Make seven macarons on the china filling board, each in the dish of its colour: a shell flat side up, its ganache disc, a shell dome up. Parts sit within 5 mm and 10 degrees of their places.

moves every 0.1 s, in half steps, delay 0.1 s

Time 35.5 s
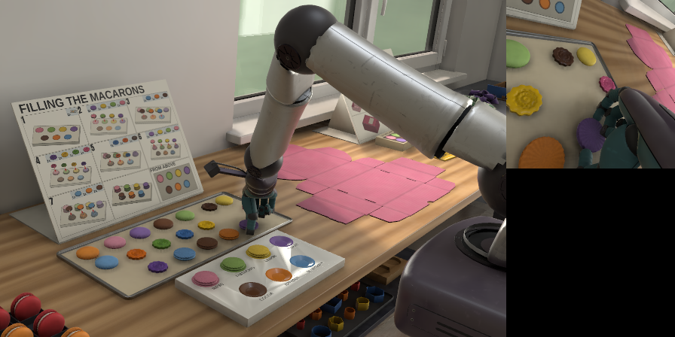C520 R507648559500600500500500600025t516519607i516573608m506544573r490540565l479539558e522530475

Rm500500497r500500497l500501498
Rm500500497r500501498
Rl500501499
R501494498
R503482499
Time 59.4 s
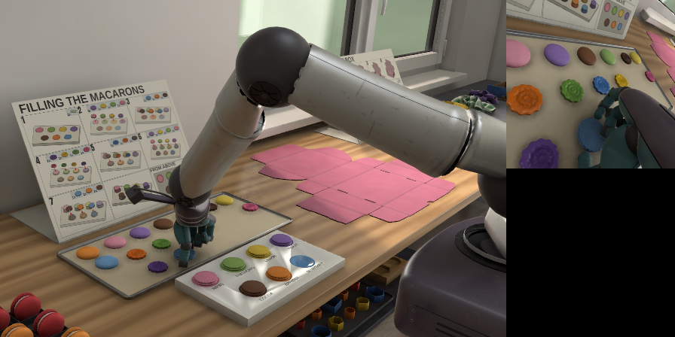C520 R475649521500600500500500600024t516520608i516574608m506543574r490540566l478539559e509534439

Rt500500499i500498499
Rt501503498m500500497r500500497l501500497
Rm500500497r500501498l500500498
Rr500501498l500500498
Rt500502500
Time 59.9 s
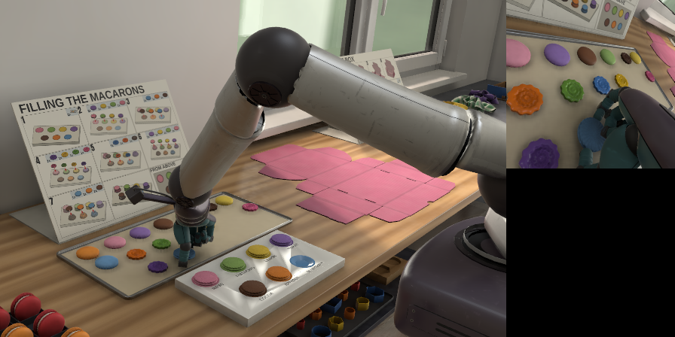C520 R475649521500600500500500600025t516519606i516574608m506544570r490540562l479540556e509535439

R503492499
R504480500
R514466500500496500500
R534454498500490500500
R563452497500486500500
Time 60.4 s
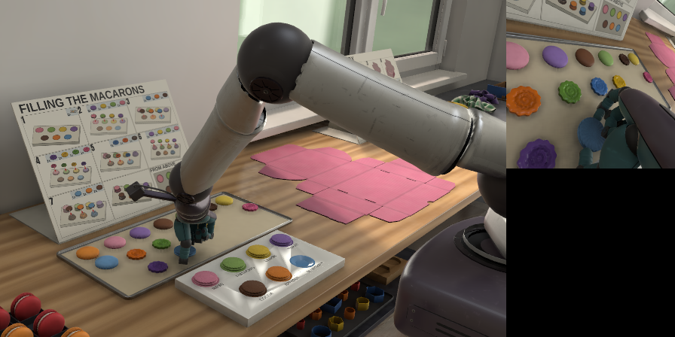C520 R476646521500600500499500600025t516519607i516574608m507544569r490541561l479540555e511530439

R595462495500484500500
R618476496500484500500
R628486495500484500500
R631492494500484500500
R632494493500484500500
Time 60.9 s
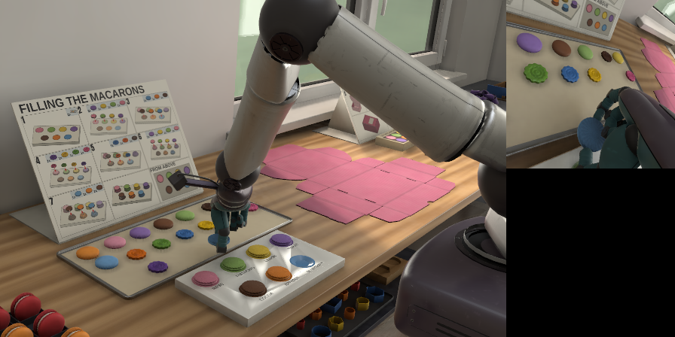C520 R498639520500600500487500599025t516519607i516574608m506544569r490541561l479540555e517518440

R633498491500484500500
R635502492500486500500e514486535
R625506493498484499500i501497499r500500499e508498540
R609508495498484499500e503506544
R583514495498486499500e498516541
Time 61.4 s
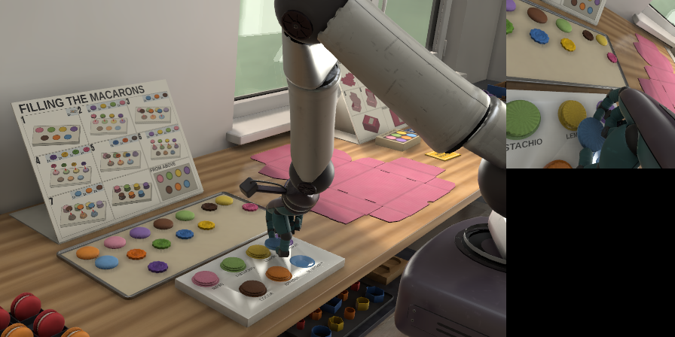C520 R523639519500600500477500597024t516519607i516574608m506544569r490541561l479540555e520515445

R554520496500490500500e492524532
R528520496500494500500e492524521
R513512498e494516510
hold
hold
